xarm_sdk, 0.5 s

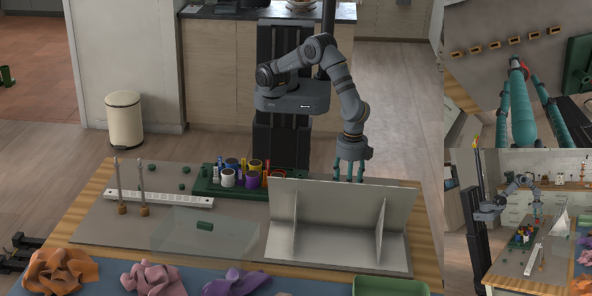R 500 278 58, 0 0 -100, 51 -86 0, 67. Base. Camera 2207 186 1141, -86 -17 -48, -19 98 -2
arm.set_servo_cartesian([500.3, 277.6, 58.4, -179.9, 0.2, 30.4])
arm.set_gripper_position(446)
base.move(0.0, 0.0, 0.0)

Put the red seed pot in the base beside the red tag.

arm.set_servo_cartesian([500.2, 277.4, 50.9, -179.8, 0.0, 30.4])
base.move(0.0, -0.2, 0.0)
